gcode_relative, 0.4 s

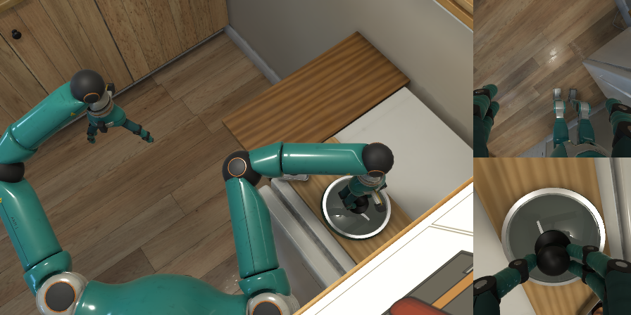R 417 -436 940, 0 0 -100, -44 90 0, 34, tips 0 -26 145, 12 25 147, -12 25 147. L 495 184 1064, 0 0 -100, 0 -100 0, 126, tips 0 75 145, 12 -74 147, -12 -74 147. Base. Camera -41 -253 2141, 42 11 -90, 10 -99 -8

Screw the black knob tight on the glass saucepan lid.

T1 G91 G1 X0.2 Y0.9 Z2.1 A0.0 B0.0 C30.7 S45.8
T1 M100 (thumb) 0.0 -6.2 0.2
T1 M100 (index) 0.0 6.0 0.3
T1 M100 (middle) 0.0 5.1 0.2
